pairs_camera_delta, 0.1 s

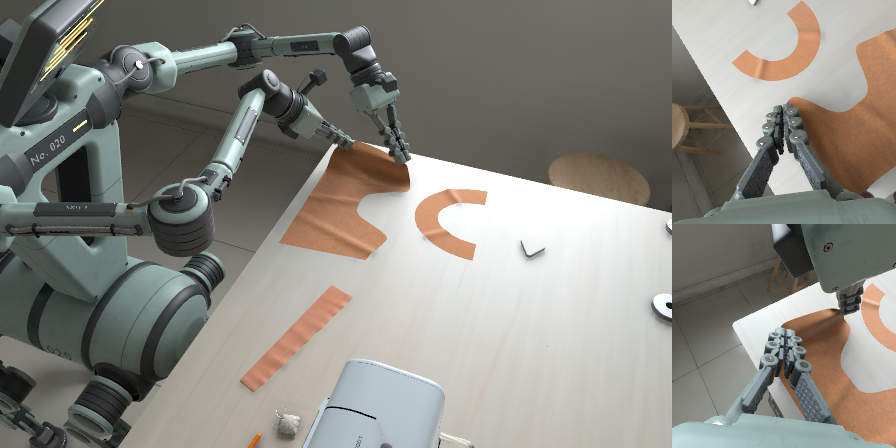R 17 -176 1245, 64 28 72, 43 63 -64, 1. L 133 -142 1210, 42 88 23, -75 47 -47, 1. Camera 768, 1 -74 -67

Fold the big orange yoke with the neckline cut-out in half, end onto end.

R: position x=-12 y=-2 z=-40 rotation rx=+5.0 ry=+3.3 rz=+1.6 grip=-1 | L: position x=-11 y=-1 z=-39 rotation rx=+5.5 ry=+1.0 rz=-1.1 grip=-1
